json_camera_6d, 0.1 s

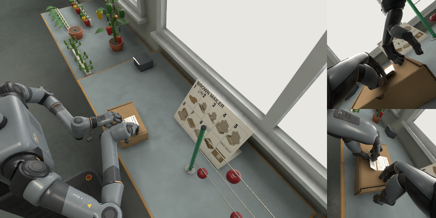R -187 152 1130, -3 67 74, 21 -72 66, 49, tips 16 14 124, 26 79 124, 6 80 125, -15 79 121. L -252 86 1177, 52 29 80, -74 62 26, 0, tips 18 -38 123, 24 -53 124, 6 -53 123, -13 -52 120. Base. Camera 1895, 2 -60 -80
{"right": {"position": [-0.187, 0.152, 1.130], "rotation": [-0.978, -0.173, 0.120, 0.209, -0.719, 0.663], "gripper": 0.049, "thumb": [0.016, 0.014, 0.124], "index": [0.026, 0.079, 0.124], "middle": [0.006, 0.080, 0.125], "ring": [-0.015, 0.079, 0.121]}, "left": {"position": [-0.252, 0.086, 1.177], "rotation": [0.422, 0.727, -0.542, -0.740, 0.621, 0.258], "gripper": 0.000, "thumb": [0.018, -0.038, 0.123], "index": [0.024, -0.053, 0.124], "middle": [0.006, -0.053, 0.123], "ring": [-0.013, -0.052, 0.120]}, "base": [0.000, 0.000, 0.000]}

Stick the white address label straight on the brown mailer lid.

{"right": {"position": [-0.187, 0.155, 1.132], "rotation": [-0.977, -0.176, 0.117, 0.208, -0.713, 0.670], "gripper": 0.050, "thumb": [0.017, 0.014, 0.123], "index": [0.027, 0.079, 0.124], "middle": [0.006, 0.081, 0.125], "ring": [-0.015, 0.079, 0.121]}, "left": {"position": [-0.246, 0.083, 1.178], "rotation": [0.427, 0.726, -0.539, -0.797, 0.584, 0.155], "gripper": 0.003, "thumb": [0.018, -0.036, 0.123], "index": [0.024, -0.055, 0.124], "middle": [0.006, -0.055, 0.124], "ring": [-0.013, -0.056, 0.120]}, "base": [0.000, 0.000, 0.000]}
